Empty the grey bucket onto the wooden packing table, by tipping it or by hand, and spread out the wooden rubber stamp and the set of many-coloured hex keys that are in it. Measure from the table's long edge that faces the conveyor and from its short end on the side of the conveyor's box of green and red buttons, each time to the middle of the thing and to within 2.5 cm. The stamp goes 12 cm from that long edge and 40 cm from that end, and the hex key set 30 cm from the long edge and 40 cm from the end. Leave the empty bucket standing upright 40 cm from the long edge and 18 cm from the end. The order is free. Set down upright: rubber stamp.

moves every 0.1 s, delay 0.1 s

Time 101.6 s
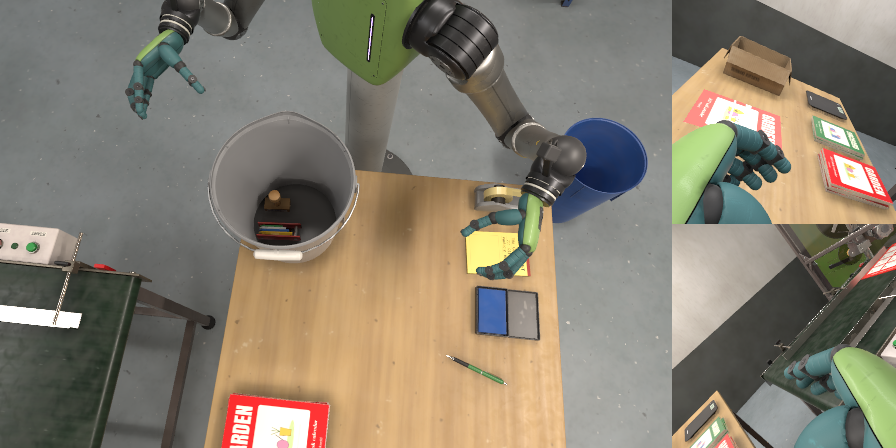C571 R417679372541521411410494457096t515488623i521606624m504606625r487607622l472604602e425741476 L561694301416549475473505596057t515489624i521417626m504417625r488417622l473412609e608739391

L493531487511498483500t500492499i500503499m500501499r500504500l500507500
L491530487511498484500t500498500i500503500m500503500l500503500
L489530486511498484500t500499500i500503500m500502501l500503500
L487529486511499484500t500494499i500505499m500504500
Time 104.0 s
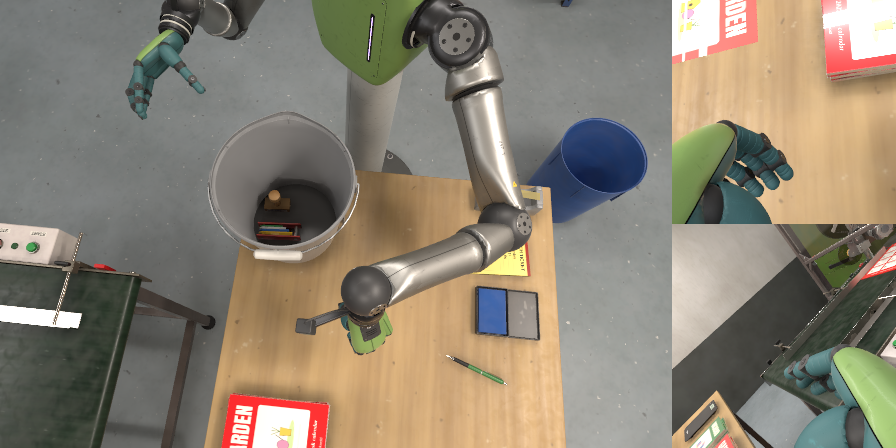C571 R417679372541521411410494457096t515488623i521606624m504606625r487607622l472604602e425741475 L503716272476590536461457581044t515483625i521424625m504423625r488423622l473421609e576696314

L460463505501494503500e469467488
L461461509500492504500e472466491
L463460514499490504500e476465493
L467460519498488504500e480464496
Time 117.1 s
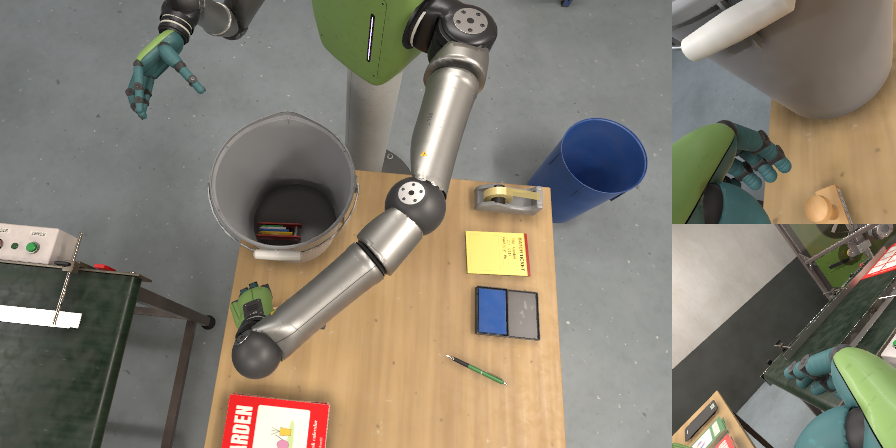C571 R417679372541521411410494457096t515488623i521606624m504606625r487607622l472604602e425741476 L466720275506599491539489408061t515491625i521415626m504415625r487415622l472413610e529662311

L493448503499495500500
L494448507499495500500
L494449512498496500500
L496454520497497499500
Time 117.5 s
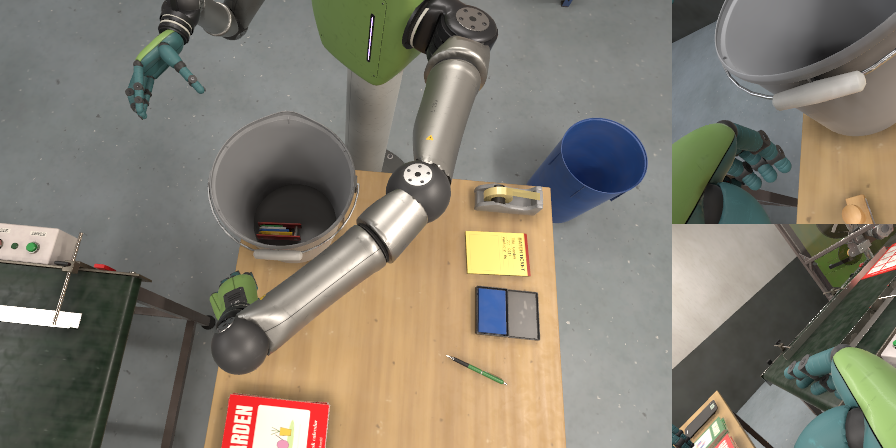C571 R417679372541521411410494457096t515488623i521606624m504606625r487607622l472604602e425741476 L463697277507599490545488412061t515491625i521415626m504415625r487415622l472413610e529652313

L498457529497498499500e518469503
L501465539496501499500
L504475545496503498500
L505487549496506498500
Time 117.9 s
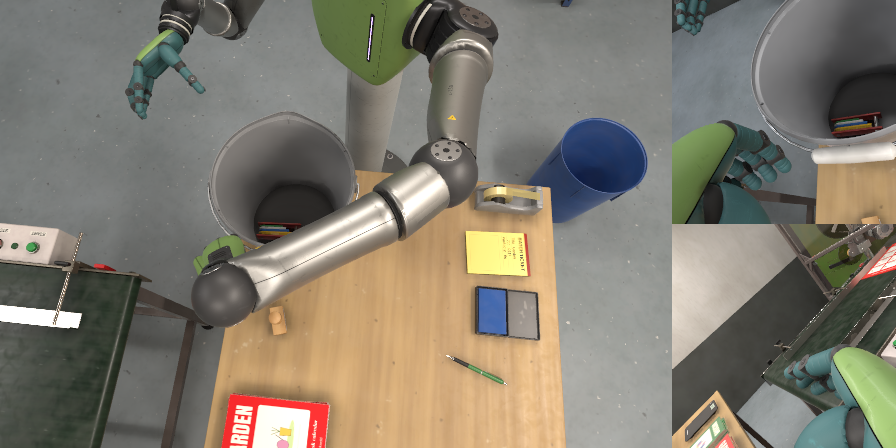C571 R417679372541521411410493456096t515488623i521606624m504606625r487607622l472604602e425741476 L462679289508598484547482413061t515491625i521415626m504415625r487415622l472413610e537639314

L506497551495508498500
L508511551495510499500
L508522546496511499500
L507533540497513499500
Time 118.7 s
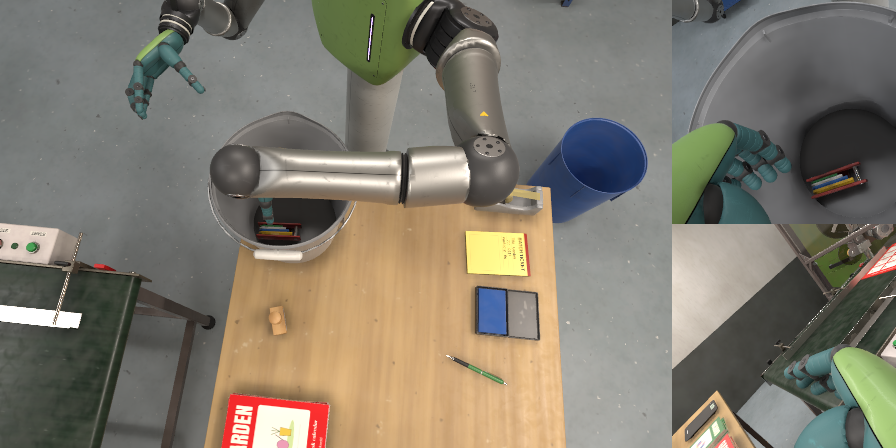C571 R417679372541521411410494456096t515488623i521606624m504606625r487607622l472604602e425741476 L467694325505595469517469407061t515491625i521415626m504415625r487415622l472413610e547637313

L503550512500511500500e493520494
L502548508500509501500e493520495
L501541505500507501500e494518496
L501529502e495513497
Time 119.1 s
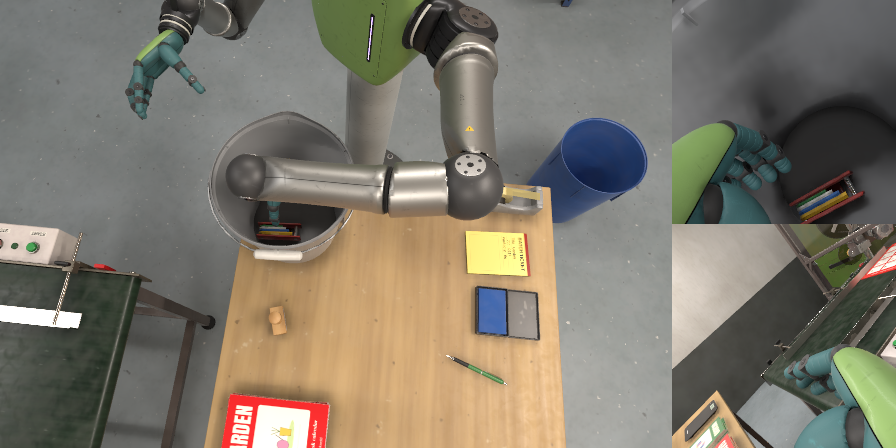C571 R417679372541521411410494457096t515488623i521606624m504606625r487607622l472604602e425741476 L468716330500595467502467405061t515491625i521415626m504415625r487415622l472413610e544645311

L501518500501502500500
L500508500
hold
hold
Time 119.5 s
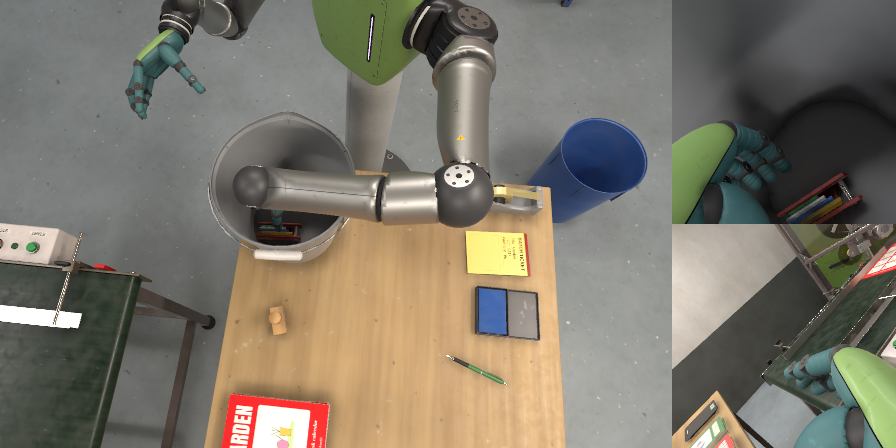C571 R417679372541521411410494457096t515488623i521606624m504606625r487607622l472604602e425741476 L468725331499595468498468405061t515491625i521415626m504415625r487415622l472413610e543649310

L500500500
hold
Le496485504
Le492471509
Le489465513
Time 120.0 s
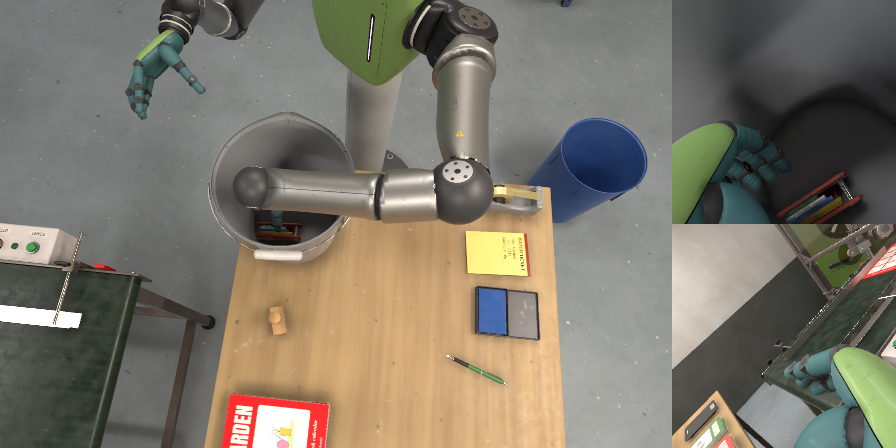C571 R417679371541521411410494457096t515488623i521606624m504606625r487607622l472604602e425741476 L468725331498595468498468405061t515491625i521415626m504415625r487415622l472413610e542647311

Le488467514
Le487468516
L501500500e486471517
Le485472519
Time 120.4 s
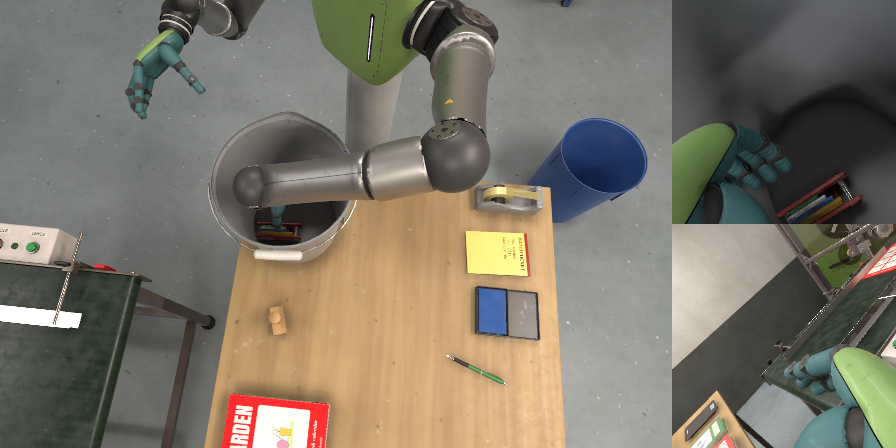C571 R417679372541521411410494457096t515488623i521606624m504606625r487607622l472604602e425741475 L468725331498595468499468405061t515491625i521415626m504415625r487415622l472413610e537633317

Le484474520
Le487481516
L500500499
hold
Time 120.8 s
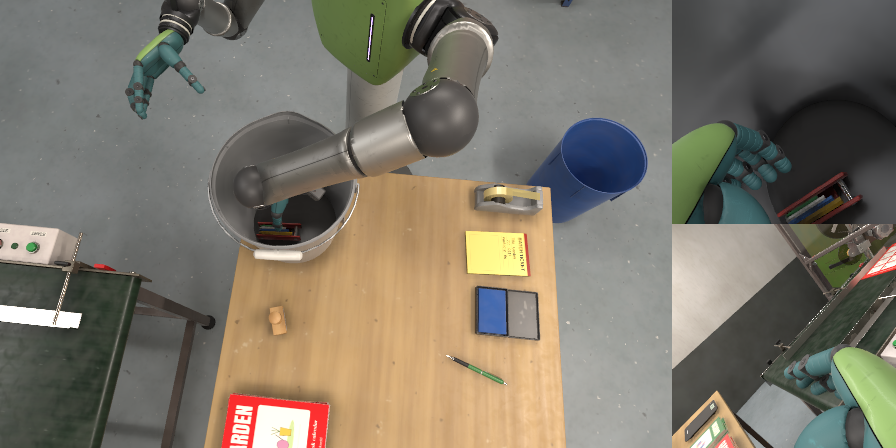C571 R417679372541521411410494457096t515488623i521606624m504606625r487607622l472604602e425741475 L468725331498595468499468405061t515491625i521415626m504415625r487415622l472413610e531622324

hold
hold
L500505500
L500513500e498511494
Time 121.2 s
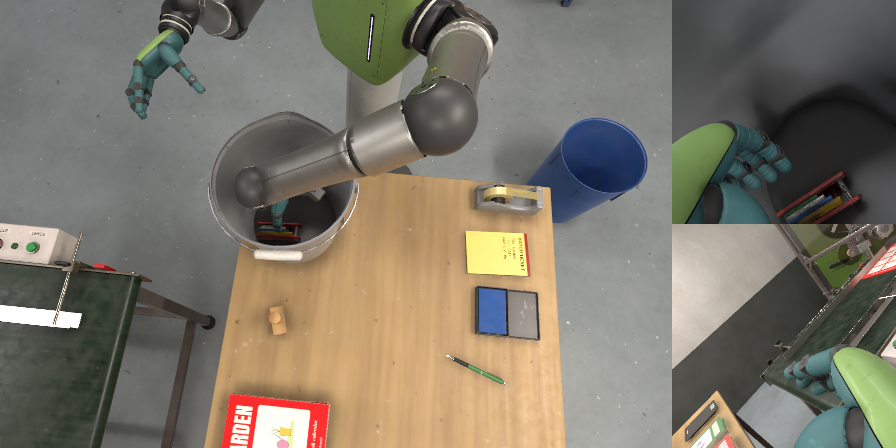C571 R417679372541521411410493457096t515488623i521606624m504606625r487607622l472604602e425741476 L468725331498595468499468405061t515491625i521415626m504415625r487415622l472413610e530622325

L499524500e499523486
L499533500501500500500e499533482
L500535500e500536482
L500532500e502535484
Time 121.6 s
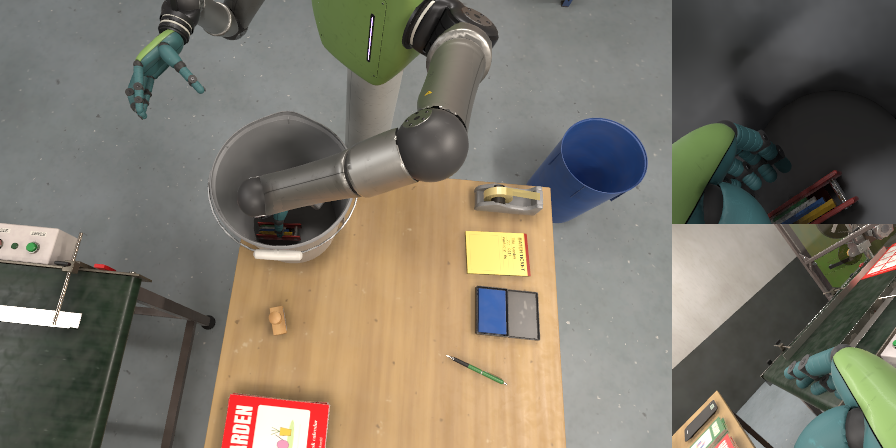C571 R417679372541521411410494457096t515488623i521606624m504606625r487607622l472604602e425741476 L468737330499595469498469405061t515491625i521415626m504415625r487415622l472413610e530631320

L499525499e503530488
L499520499501500500500e502525491
L499515500e502519494
L499511500e502514496
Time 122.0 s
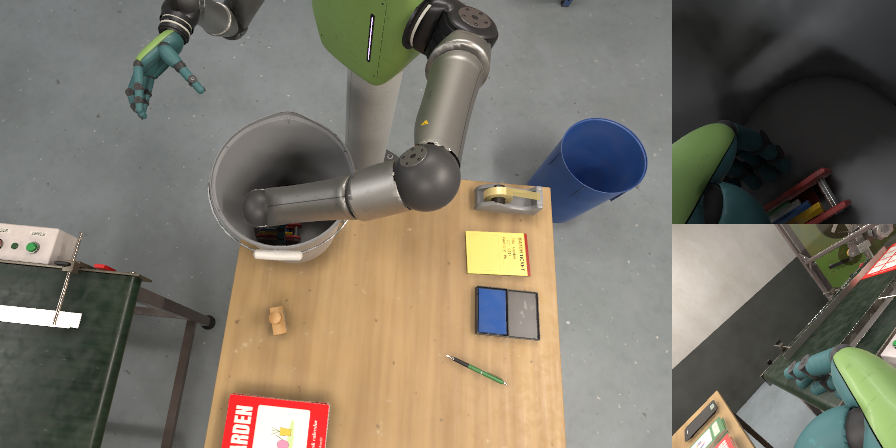C571 R417679372541521411410494457096t515488623i521606624m504606625r487607622l472604602e425741476 L468747330499595470499470405061t515491625i521415626m504415625r487415622l472413610e530644314

L500506500500500501500
L500502500
L500500500
hold
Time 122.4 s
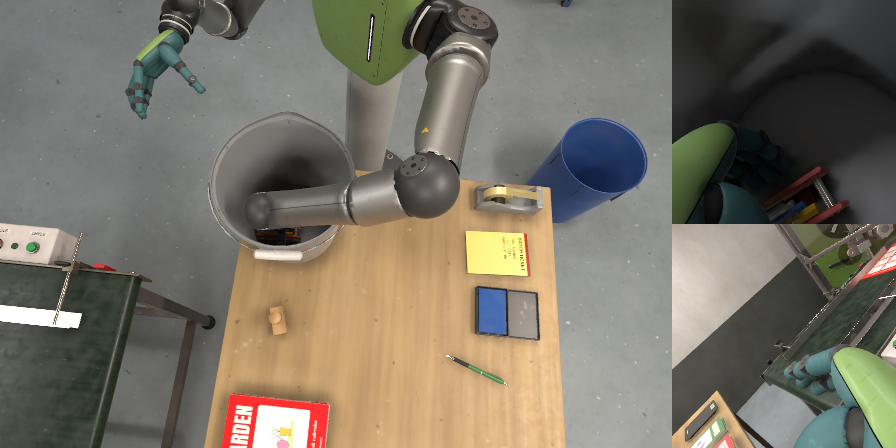C571 R417679372541521411410494457096t515488623i521606624m504606625r487607622l472604602e425741476 L467749330498595470499470405061t515491625i521415626m504415625r487415622l472413610e531648313

Lt500497500i500502500m500503500r500503500l500502500
L500501500t500492500i500507500m500508500r500508500l500507500
L500502500t500488500i500511500m500512500r500512500l500511500e502506498
L500502500t500489500i500511500m500512500r500512500l500510499
Lt500490500i500513500m500512500r500513500l500510499
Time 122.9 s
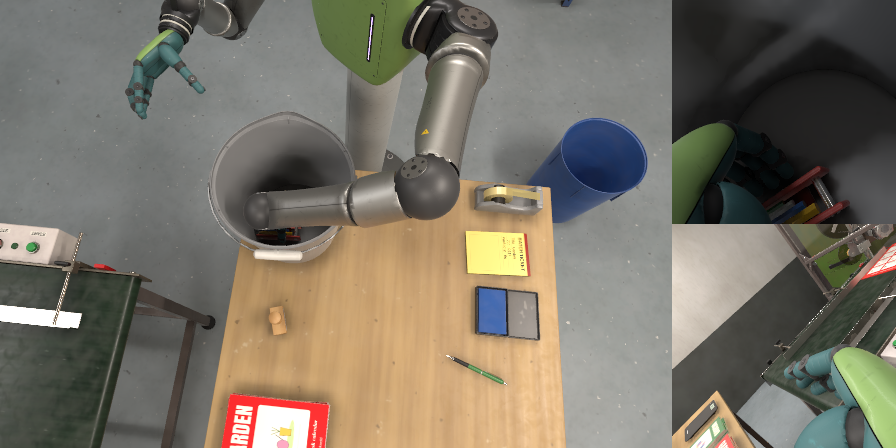C571 R417679372541521411410494457096t515488623i521606624m504606625r487607622l472604602e425741476 L467750330498595470499470405043t515483625i521424626m504425625r487425622l472422610e531649313

L500502500t500499499i499502499m500499500r500504500l500505500
L500503500t501490497i499504498m500499499e502507498
Lt502477494i499508497m500502498e502507498
Lt503470491i500513497m500506498r501501499
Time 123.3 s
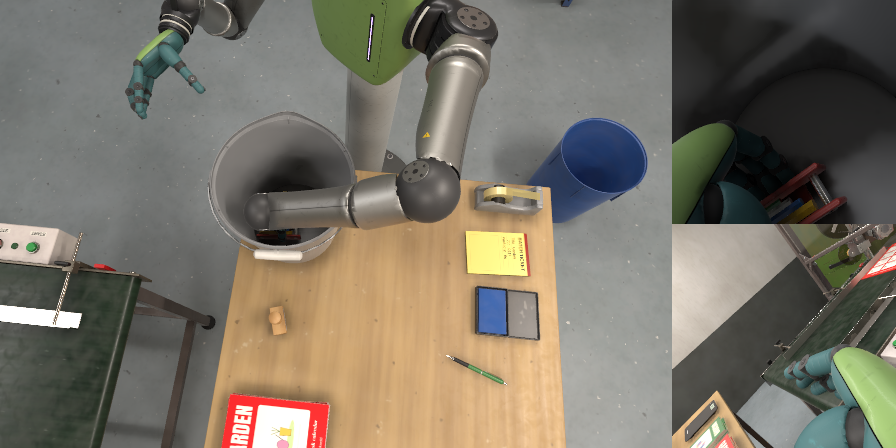C571 R417679372541521411410494457096t515488623i521606624m504606625r487607622l472604602e425741476 L467750330498595470499470405035t515479624i521429625m504428625r487430622l472429609e532651312

L500501501t502473492i500513497r501505499
Lt502472491i500517496m500509498r501506498l500504500
hold
hold
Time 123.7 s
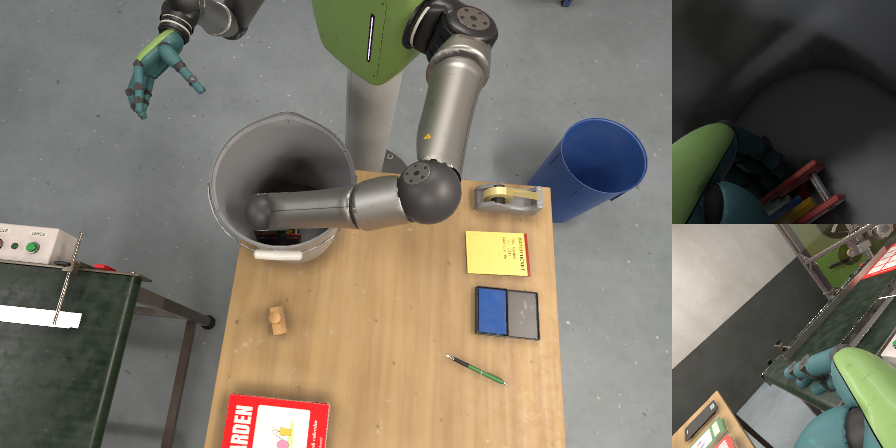C571 R417679372541521411410493457096t515488623i521606624m504606625r487607622l472604602e425741476 L467750330498595470499470405032t515477624i521429625m504429625r488431622l472431609e532651312

hold
Rt500502501i500498501m500497500r500497500l500498501 L500495500e504502498
Rt500508501i500492501m500492500r500492500l500494503 L501486500500499499500e509502497
Rt500511501i500489501m500488500r500488500l500492504 L502474500500498499500e512493498
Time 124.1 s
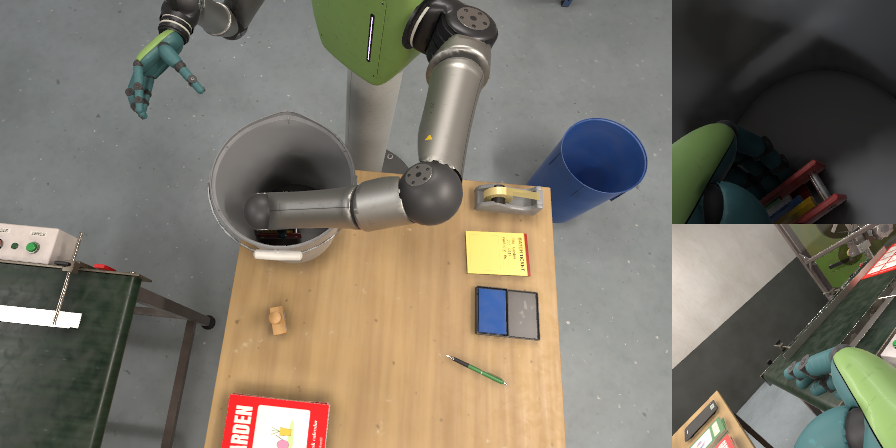C571 R417679372541521411410494457096t515489623i521604625m504605625r487605622l472603603e425741476 L467749330498595470499470405032t516476624i521429625m504430625r488431621l472432609e533652312

Rt500512500i500487500m500488500r500488500 L504463501500497499500
Rt500512500i500489500m500488500r500488500l501495502 L506453500501496499500t501472491i499519495m501510497r500504499l500502500
Rt500506501i500498500m500498500r500494500l501494503 L509448500502495498500
Rt501520499i500490500m500494499r500495500l500493503 L510445499502495498500
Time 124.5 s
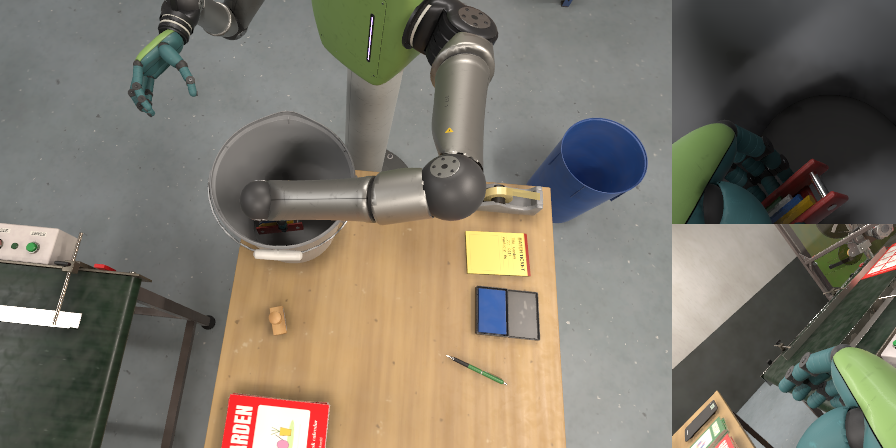C571 R417679372541521411410494456070t515504624i521588625m504589625r488589622l472595607e425741476 L470732330501596471503471404030t516476624i521430625m504431625r488431621l472433609e539646311

Rt500503500i500497500m500496500 L510445498503494498500
R501500500501498501500t500512499i500493500 L511445496503493498500
R502500499503496503500t499493500i500502500 L512445494503493497500e520478507
R504499499505493505500 L512446491503494498500e519480507
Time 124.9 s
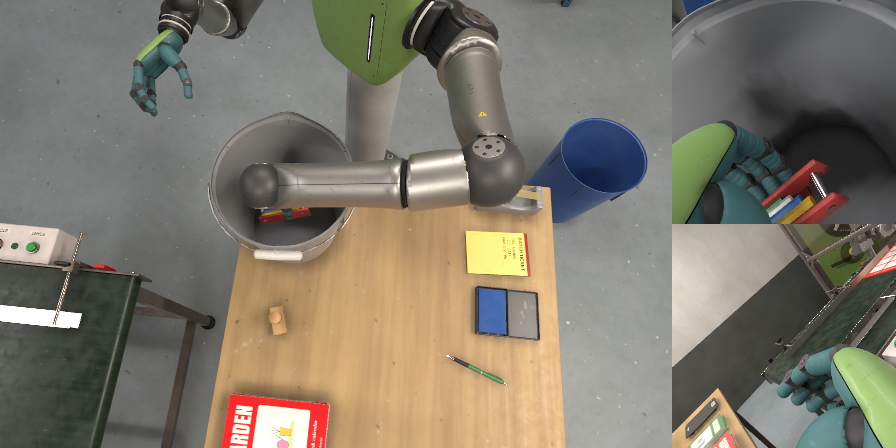C571 R418679372543523413411493455054t515515624i521583626m504585625r488586622l472589609e424741476 L475708329506597476511475404030t516476624i521430625m504431625r488432621l472434609e549636313

R507499498506490506500 L512448487503494499500e519485506
R509499497507487508500 L513449481504493499500e518489505
R510499497507486510500 L513451475504493500500e516491505
R510499497507486511500 L514459467503494501500
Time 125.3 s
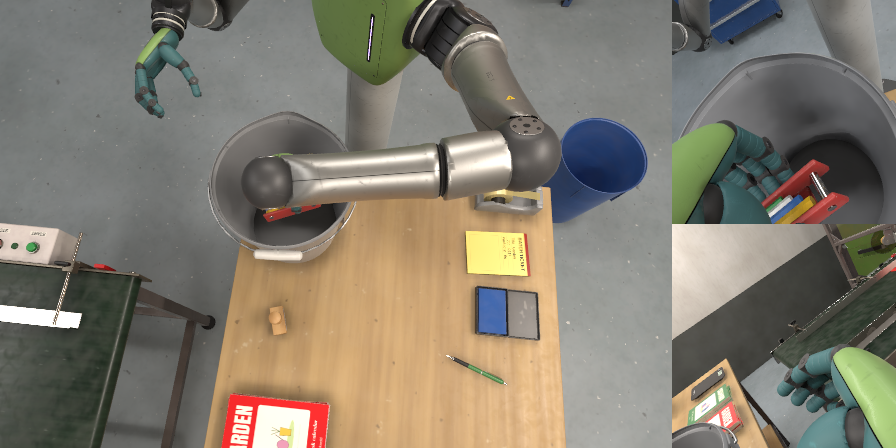C571 R421679371553535423420489441062t515508624i521585626m504585625r488586622l472589609e416734477 L481686323509598482520480404030t516476624i521430625m504431625r488432621l472434609e558629316

R511499497507486511500 L517468459502495502500
R511499497506486512500 L520482453502498502500
R512499497505486512500 L522497451501500502500
R512499497505486512500 L523513453499502503500
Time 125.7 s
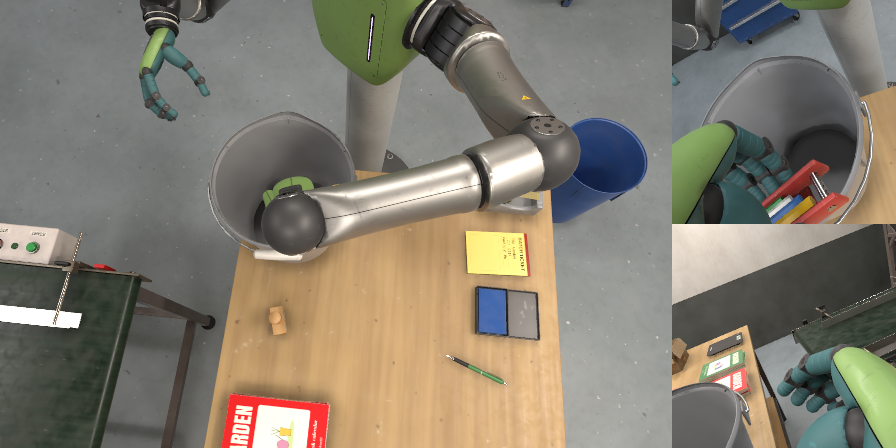C571 R426680370560552439437483424062t514508624i521585626m504585625r488586622l472589609e407725475 L489674306507599486525485404030t516476624i521430625m504431625r488432621l472434609e564630316

R512499497504486513500 L525525457498503503500
R513499498503486513500 L523534463497505502500e510515495
R514499498502486513500 L522540468497506501500
R514500498501487513500 L519545474496506500500
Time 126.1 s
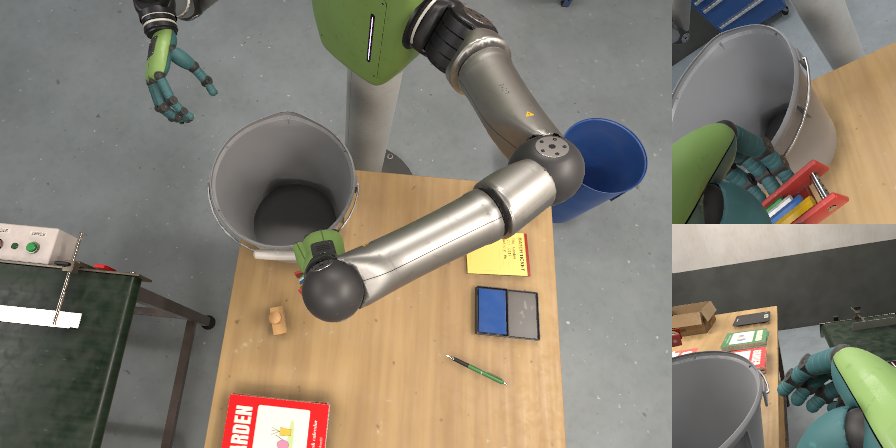C571 R432680370559566454458477412062t515508624i521585626m504585625r488586622l472589609e401718470 L499686288502599484521484404030t516476624i521430625m504431625r488432621l472434609e569637314

R515499497501487513500 L518548478496506500500
R515499498500487514500 L516550482496507500500
R515499498499487514500 L515551485496507500500
R515500499498487513500 L513552488496507499500e505523495
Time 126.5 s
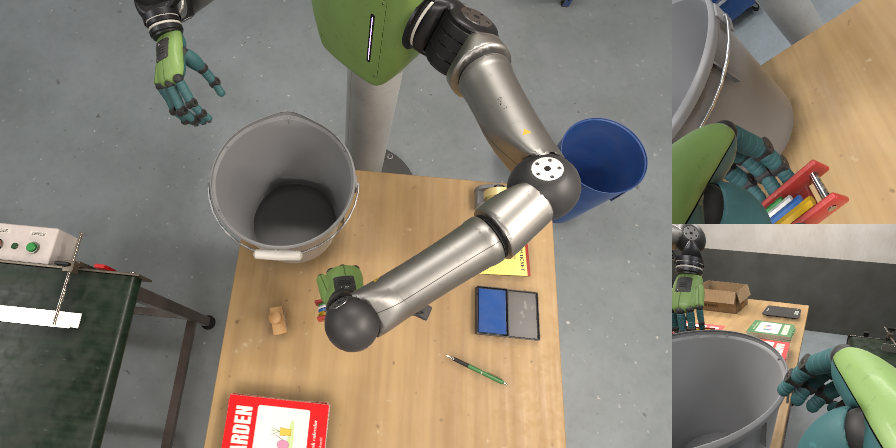C571 R438680369552578465481471406062t515508624i521585626m504585625r488586622l472589609e399713464 L506707279500598478512478403030t516476624i521430625m504431625r488432621l472434609e572645312

R516500499497487513500 L512553490496506499500
R516500499495487514500 L510553492496505500500
R517500499495487513500 L508550494496505500500
R518500500494487512500 L506545495497504500500
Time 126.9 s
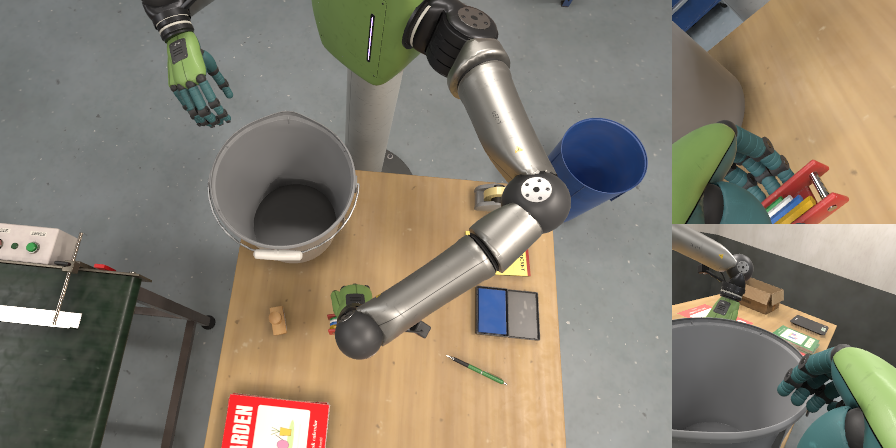C571 R445680369541586470507464407062t515508624i521585626m504585625r488586622l472589609e398711459 L511731274499596473503473404030t516476624i521430625m504431625r488432621l472434609e573655310

R517501500493488512500 L504536497498503500500
R518501500492488512500 L503527499t500471491m500510496
R518501500491488511500 L502521500499501500500
R517500501491489510500 L501516500
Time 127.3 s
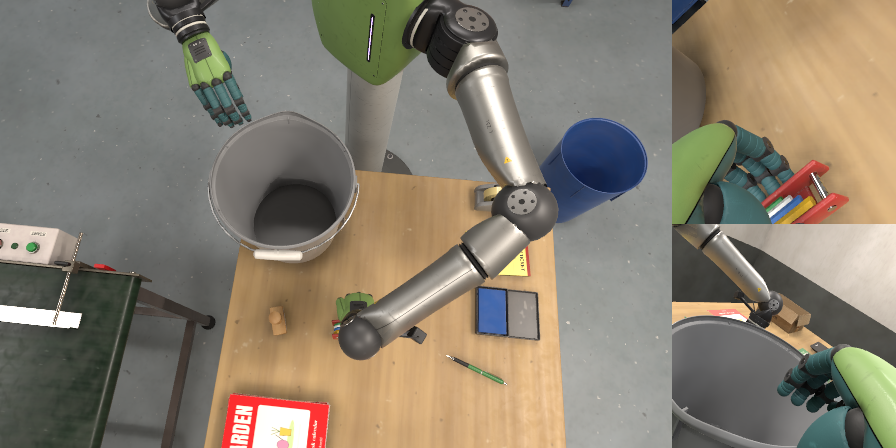C571 R452681369531589467530458414062t515508624i521585626m504585625r488586622l472589609e398710454 L513746273499595470500470405030t515476624i521431625m504431625r488432621l472434609e571661309

R515501501492491509500 L500511500
R511501500494493506500 L500509500
R507500500496495503500 L500507500e501507500
R503500500498498501500
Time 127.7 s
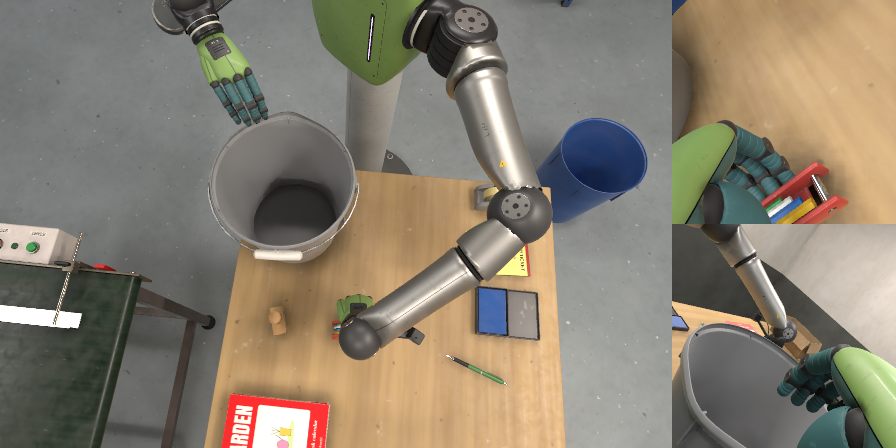C571 R458681369525589461546454424062t515508624i521585626m504585625r488586622l472589609e399711452 L513750273498595470499470405030t515477624i521432625m504432624r488432621l472434609e570664308

Li499516495r500502500
hold
R500500500500500500500
R500501500t500503500i500498500m500497500r500497500 L500504500t501476493i500512497m501506498
R500506499t500505500i500496500m500495500r500495500l500497500 Lt500492498i500504499m500502499r500501500
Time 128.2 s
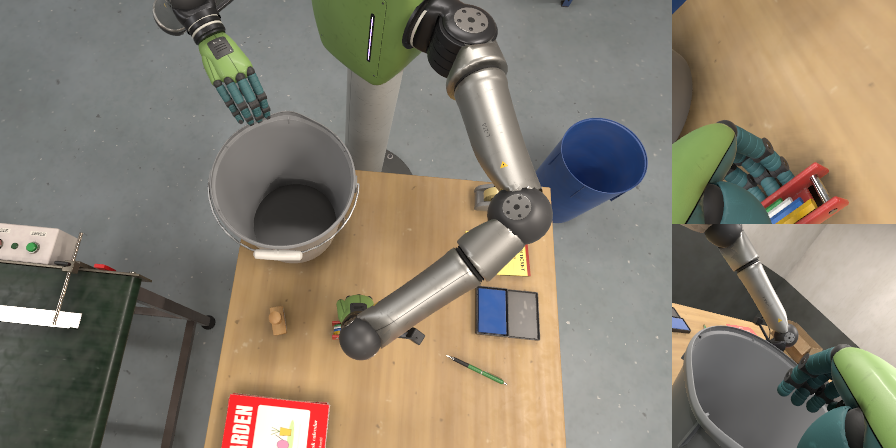C571 R458681369525588460547453425062t515508624i521585626m504585625r488586622l472589609e399711452 L513750273498595470500470405030t515478624i521432625m504432624r488433621l472434609e570665308

R501512498i500496500m500495500r500495500 L500503500t500501500i500499500m500499500r500499500l500499500
R502522496t500504500i500495500m500495500r500495500l500497499e509517508 Li500498500m500498500r500498500l500498500
R503531496t500504500i500495500m500495500r500495500l500497499 L500501500t500501500i500498500m500498500r500497500l500497500
R503532497t500504500i500495500m500495500r500495500l500496500 Li500498500m500497500r500497500l500497500
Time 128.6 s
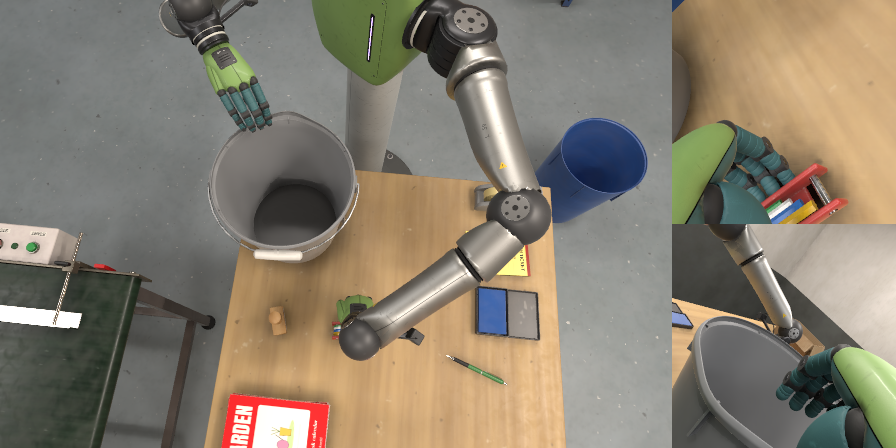C571 R459688367525588460547453425051t515514624i521580626m504579625r488580622l472584609e401715454 L513751273499595470499470405035t515481625i521430625m504431624r488431621l472433609e570665308

R502528497t500504500i500495500m500495500r500495500l500494500 Lt500504500i500494500m500494501r500493500l500493500
R502522497t500504500i500495500m500495500r500495500l500494500 L500499500t500509499i500488500m500488501r500488500l500487500
R501514498t500504500i500494500m500495500r500495500l500495500 L500497500t500515499i500485500m500484501r500485500l500480500
R501507499t500504500i500494500m500495500r500495500l500494500 L500492500t500515500i500484500m500483501r500483500l501484499
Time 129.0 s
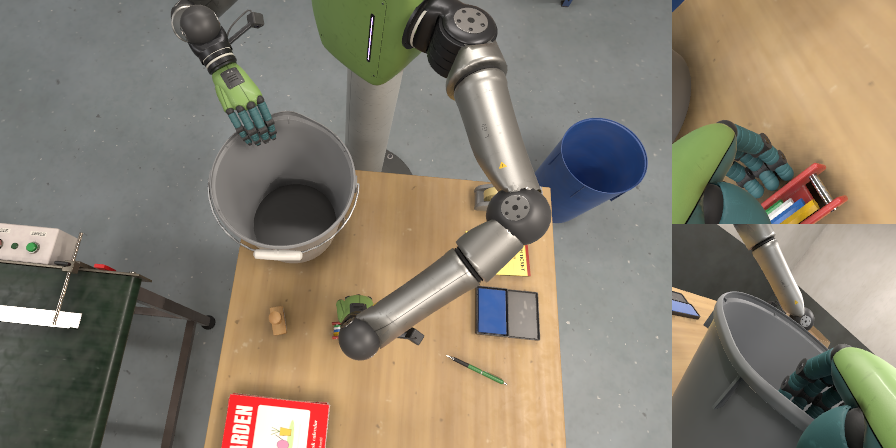C571 R460699366525588460547453425040t515518624i521574626m504572625r488573622l472578609e405722459 L513751273499595470499470405051t515487624i521421625m504422625r488421621l472422610e570665308

Rt500504500i500494500m500495500r500495500l500494500 L500484499499500500500t500509500l501491498
R500500500t500504500i500494500m500495500r500495500l500495500 L501471498m500495500l501495498
Rt500505500i500494500m500495500r500495500l500495500 L504461496499500501500
Rt500505500i500494500m500495500r500495500l500495500 L508453490496500502500
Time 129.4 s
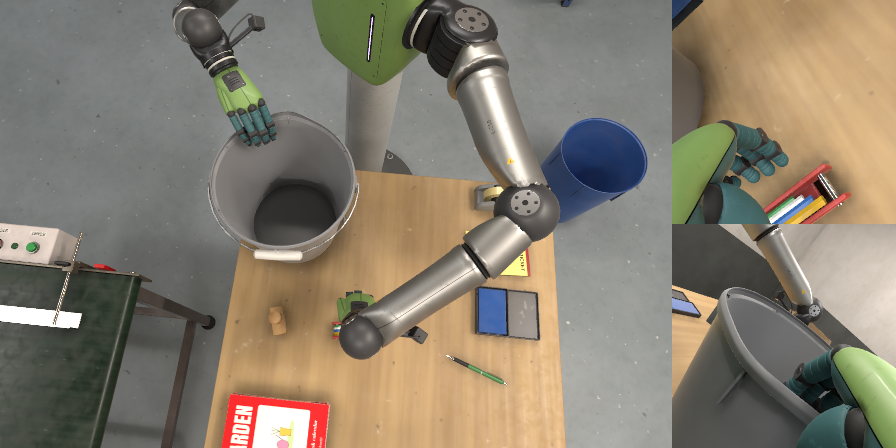C571 R460701366525588460547453425029t515523624i521566626m504566625r488567622l472571609e406723460 L513741272498595469499469405075t515498624i521408625m504408625r488407621l473410609e572662309

Rt500505500i500494500m500495500r500495500l500495500 L513452484494501502500l499497499
Rt500505500i500494500m500495500r500495500l500495500 L517454478492502502500
Rt500505500i500494500m500495500r500495500l501495500 L520458474491503503500
Rt500505500i500494500m500495500r500495500l501495500 L521463472491503503500
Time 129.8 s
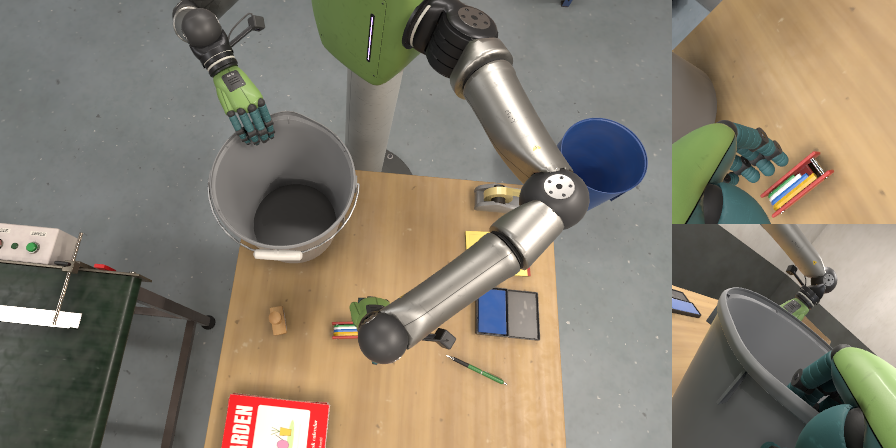C571 R460700366525588460547453425016t515529625i521559626m504560625r488561622l472565609e406723460 L520721264494591459499459409076t515499624i521408625m504408625r488407621l472406608e580656311

Rt500506500i500493500m500495500r500495500l500495500 L520468473491502503500e514491506
Rt500501500m500495500r500495500l500495500 L515478480493502502500
Ri500497499m500495500r500494500l500495500 L509487488495502501500
Rt501511497i499491497m500499499r500492500l500492500 L504494494
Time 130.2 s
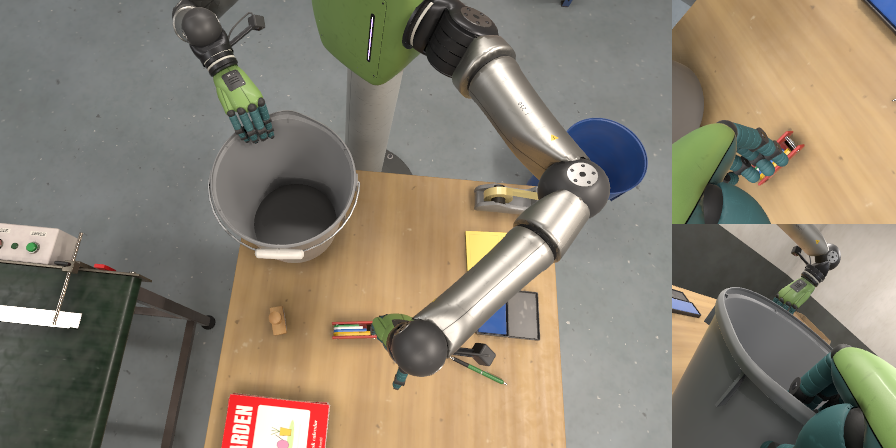C571 R460700366524588460547453425012t515528626i521557627m504554626r488555622l472558609e406723460 L527709254489586450497449414076t515499624i521408625m504408625r488407621l472406607e586653314

Rt502523493i499487495m500498498l500492500
Rt504534488i499485494m500496497l501497500
Rt505537486i499487494l502497499
Rt505535487i499489495m500497498
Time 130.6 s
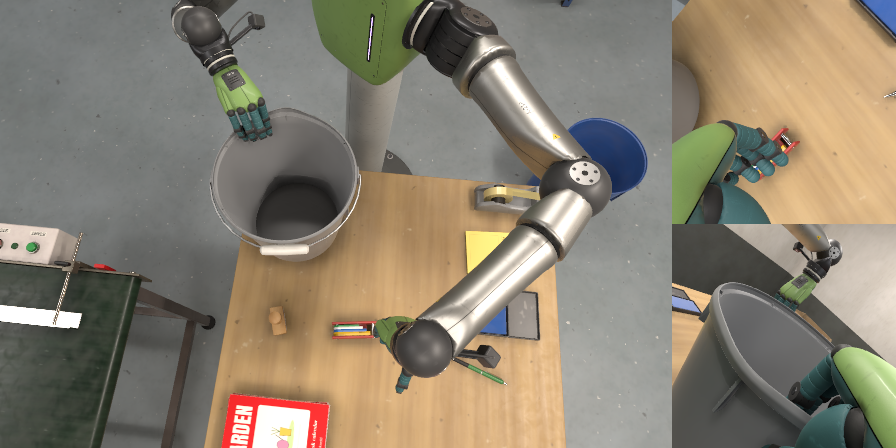C571 R460700366524589461547455424009t514527626i521551626m504550623r487548622l472554610e405722460 L528708253488585449497448415076t515499624i521408625m504408625r488407621l472406607e587653314

R501499499r501496498l501497499
R503495499i499493497
R507490498498499498500
R511485496
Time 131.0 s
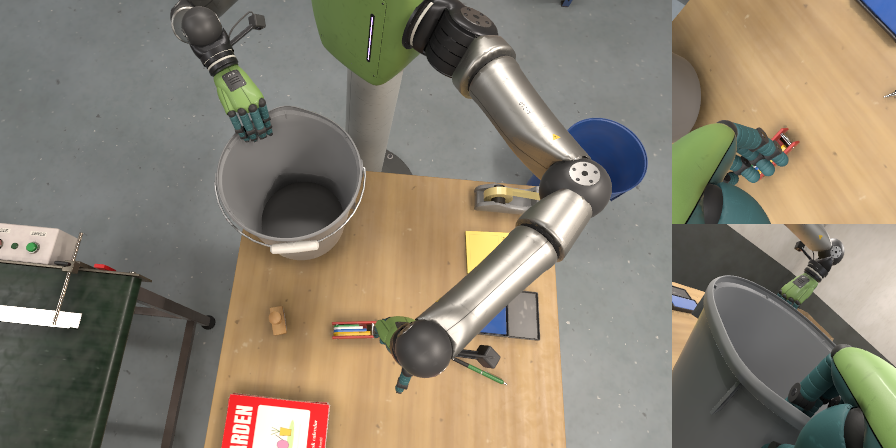C571 R461699366524589462547455424007t514527626i521549625m504548622r488548622l472555610e405722459 L528708253488585449497448415076t515499624i521408625m504408625r488407621l472406607e587653314

R519483494497497499500
R527486492497496499500
R535490490497496499500 L500500500
R540492488497495498500
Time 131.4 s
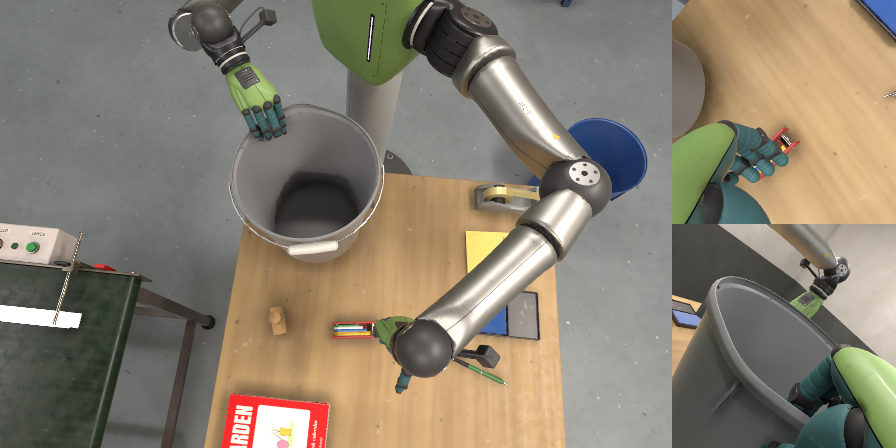C571 R470694363526589462550454427007t515527626i521549625m504548622r488548622l472554610e406720449 L528708253488585449497448415076t515499624i521408625m504408625r488407621l472406607e587653314

R542494487497494498500
R543496487498494499500
R544498487498495499500e515494467
R544499487498495499500e505481471
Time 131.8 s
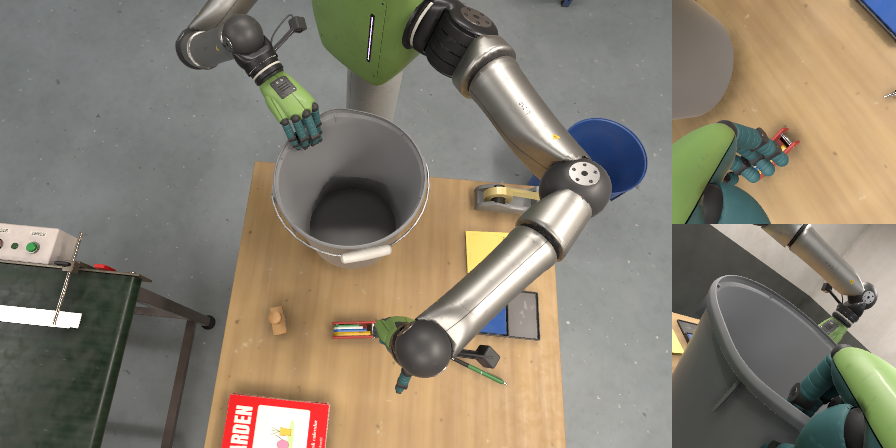C571 R489692357529589464556454431007t515527626i521549625m504548622r488548622l472554610e413719433 L528708253488585449497448415076t515499624i521408625m504408625r488407621l472406607e587653314

R542500488498495499500e504479473
R541501488498495499500t504535486i500493497l500496499e514489473
R539503488498495498500
R536505489497495498500
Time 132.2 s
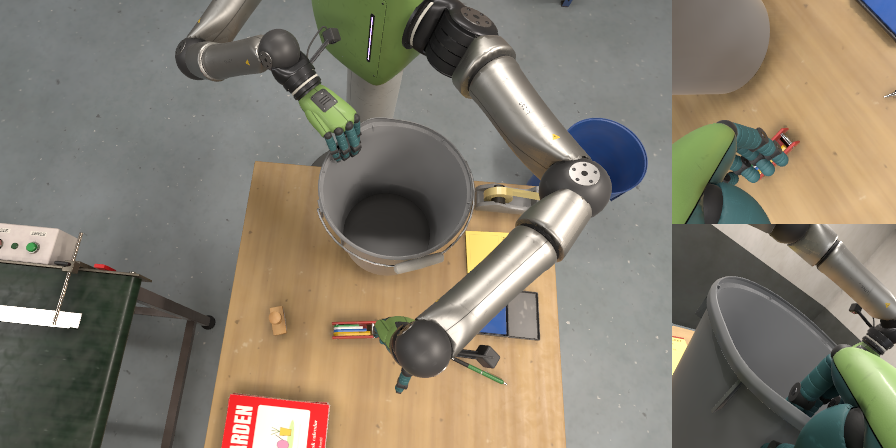C571 R508693352532589467561454436007t515527626i521550625m504548622r488548622l472554610e417711420 L528708253488585449497448415076t515499624i521408625m504408625r488407621l472406607e587653314

R527507492497496498500
R520509494498498499500t502531488i497483492m500497500l501497499
R513509496498499499500
R508508498i497481491
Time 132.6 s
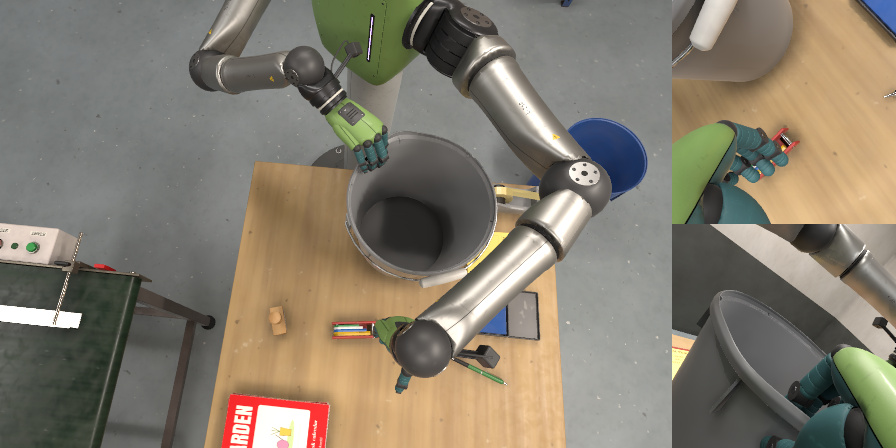C571 R519697349533589468564454439001t517532625i523550625m504547622r488547621l472553610e425713413 L528708253488585449497448415076t515499624i521408625m504408625r488407621l472406607e587653314

R503507499t501531488i496484493
R501506500
R500504500
hold
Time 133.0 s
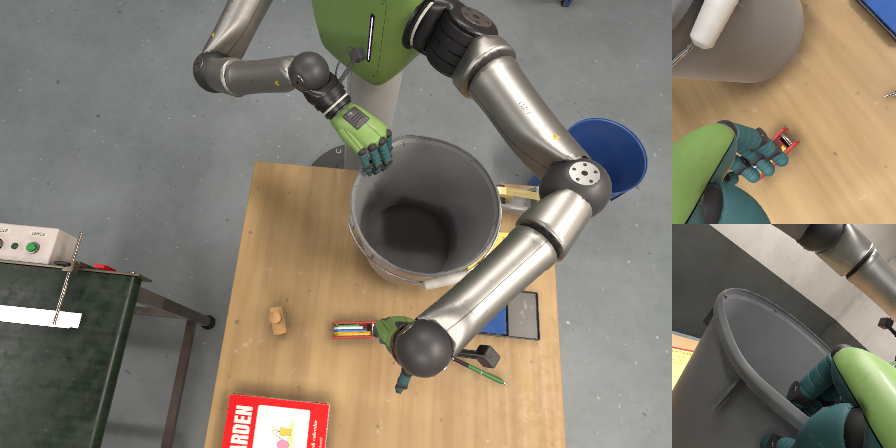C571 R521699348534588467564453440000t517533625i522550626m504547623r488547621l473552610e426715414 L528708253488585449497448415076t515499624i521408625m504408625r488407621l472406607e587653314

hold
R500503499501499499500t500516495i498491496r500499499l500499500
R500502499t499500500i499500500m500500501r500499500l500501500
Rt500499500i500501500m500501500r500501500
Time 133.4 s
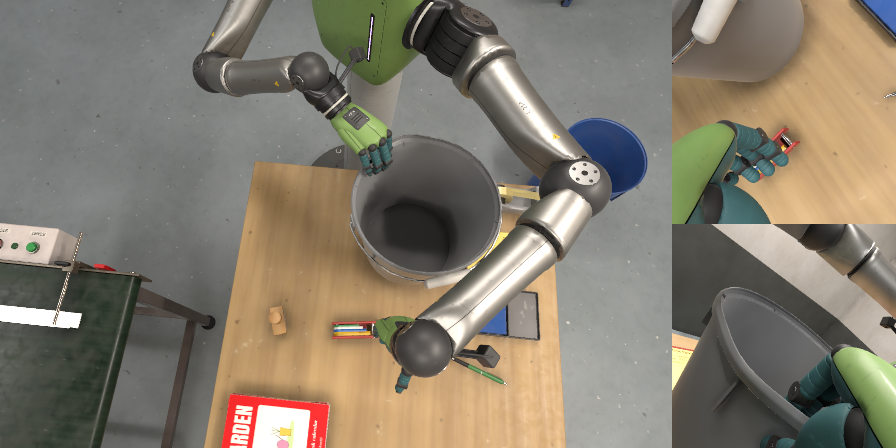C571 R521699348534589469565454440002t516532625i522551626m504547623r488547621l473552610e426714413 L528708253488585449497448415076t515499624i521408625m504408625r488407621l472406607e587653314

Rt500499500m500502500r500502500l500502500
R499502500t500499499i501502500m500503499r500503500l500502500
Rt500499499i500504501m500504500r500504500l500503500
Rt500495499i500513499m500511501r500511500l500511499
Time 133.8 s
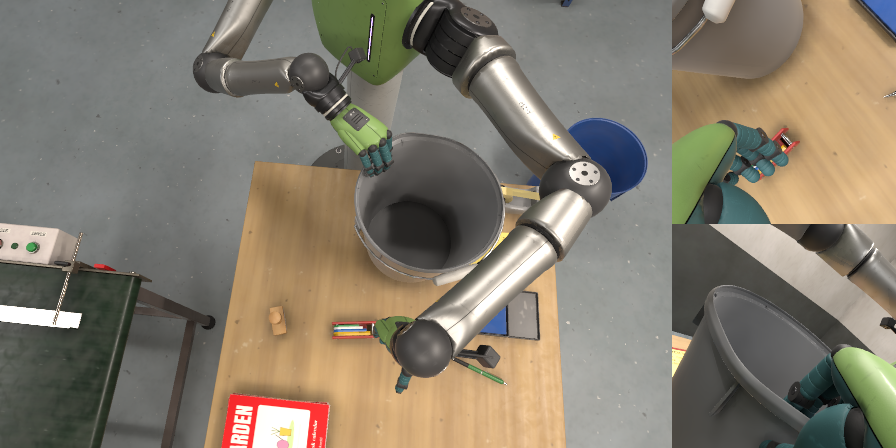C571 R521699348534588468565453440007t516529625i522551626m504549622r488549621l473555610e427714413 L528708253488585449497448415076t515499624i521408625m504408625r488407621l472406607e587653314

Rt499490499i501521498m500517502r500515500l500518499
Rt499483499i499522497r500518501l499518499
Rt499478499i499519500m500516502r500518500l500515500
Rt500483500i499516501m500518501r500519500l500514500
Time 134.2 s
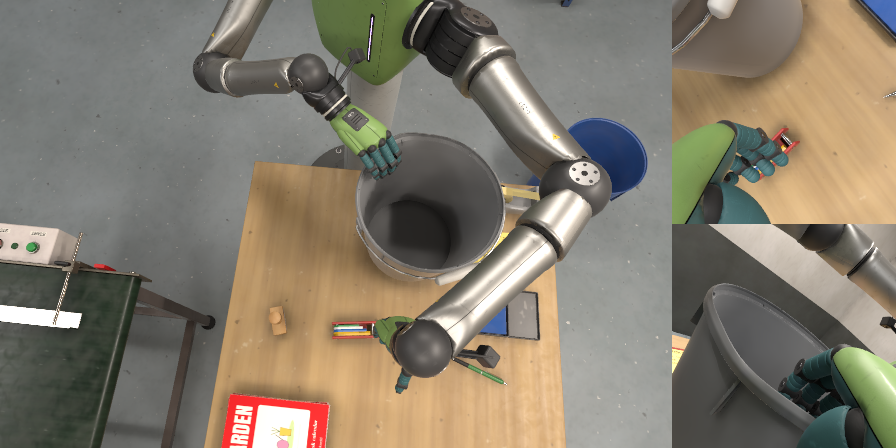C571 R521700348535588468565453440038t515517624i522573624m504566624r488567622l473573609e426715414 L528708253488585449497448415076t515499624i521408625m504408625r488407621l472406607e587653314

Rt500485500i500515501m500519501r500521500l500517499
Rt500488501i500515500m500520500r500520500l500516497
Rt500494501m500514500
Rt500499500
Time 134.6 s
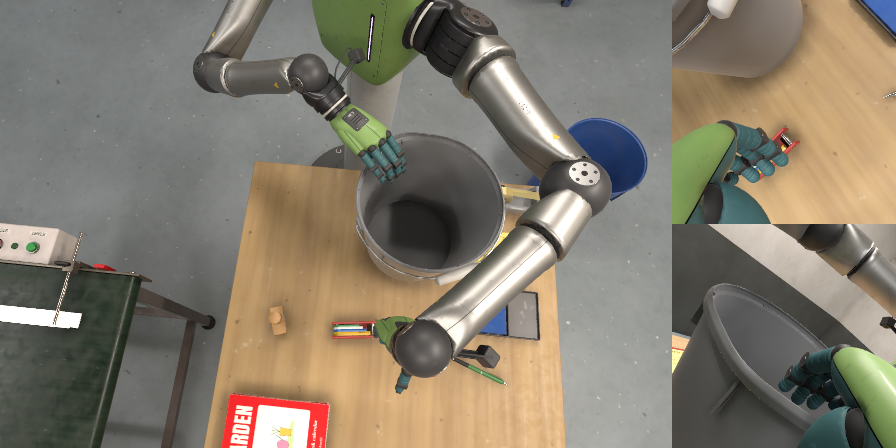C571 R521700348535588468564453440079t515497624i521592625m504590626r488592622l473594607e426715414 L528708253488585449497448415076t515499624i521408625m504408625r488407621l472406607e587653314

R500499500t500503500i500501500
R499495500t500502500
R499489501
R499480501
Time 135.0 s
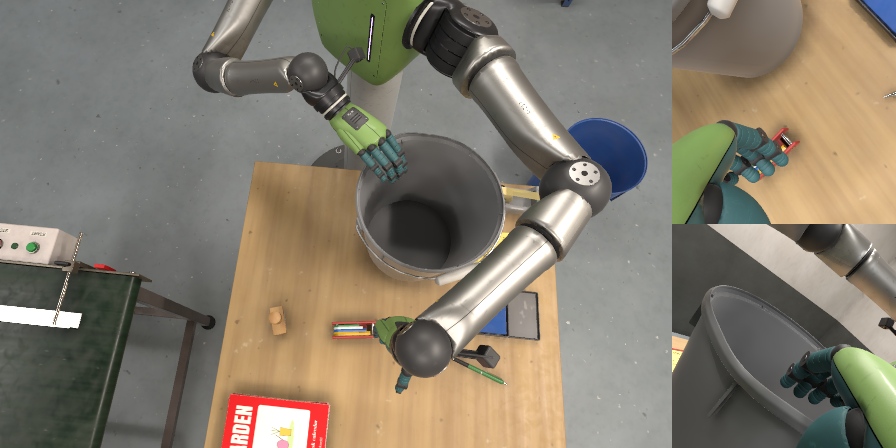C571 R520698348535588468564453440081t515499625i521595625m504595625r488595622l473596606e426714414 L528708253488585449497448415076t515499624i521408625m504408625r488407621l472406607e587653314

R498472502e492473488
R495463504500500501500e485460487
R492455507e487459487
R488453511e488464492
